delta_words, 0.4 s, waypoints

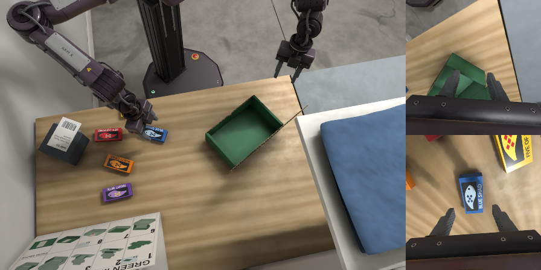R -182 984 371, 26 96 -7, 26 0 97, 70. L 290 882 524, -11 96 -27, 94 1 -33, 51. Base. Camera 1054, 1 94 33, 100 -1 0

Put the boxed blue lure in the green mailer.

R down 54 near 1 tipaway 0 L right 0 B500500500
